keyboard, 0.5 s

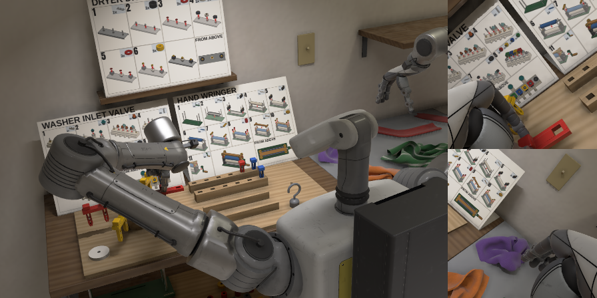R 485 576 1475, 0 100 0, -46 0 89, 104, tips 9 -10 133, 25 112 135, 7 113 135, -11 113 131. L -232 700 1284, -5 100 0, 37 2 -93, 4, tips 16 -37 134, 18 -64 135, 7 -49 67, -11 -46 60. Base. Camera 826, -3 42 91, 100 8 0

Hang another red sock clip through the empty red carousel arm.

L> f1 z2 thumb -5 27 10 index -3 -27 12
